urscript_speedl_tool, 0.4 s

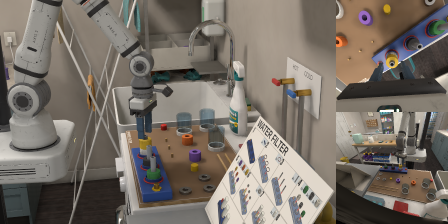R -92 582 1490, 0 100 0, -35 0 -94, 48. Base. Camera 708, -1 33 94, 100 3 0

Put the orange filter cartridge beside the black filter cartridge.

speedl(in_tool([0.045, -0.114, -0.108, 0.00, 0.01, 0.00]), a=5)
rq_move(127)
set_base([0.000, 0.000, 0.000])
